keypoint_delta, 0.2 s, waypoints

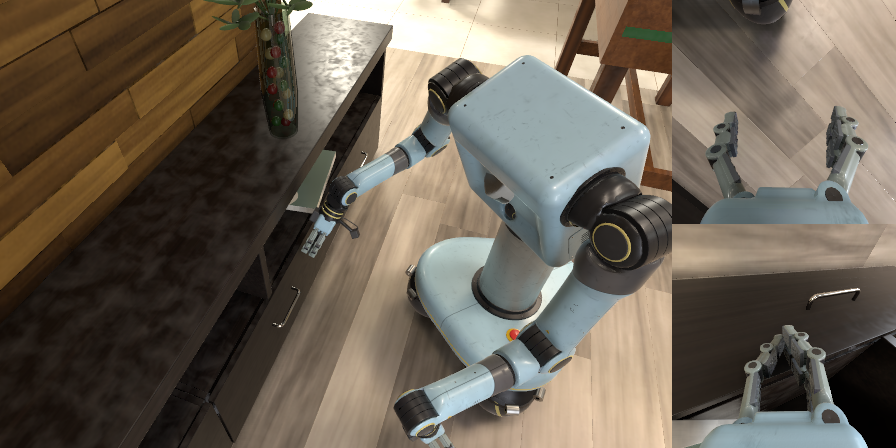R -86 1061 878, -46 85 -27, -18 -38 -91, 0. L 228 1099 364, 33 93 15, 42 0 -91, 104. Camera 1350, 0 73 68, 100 0 0

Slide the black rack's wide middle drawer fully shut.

R497500501498499501498499501 L500500500
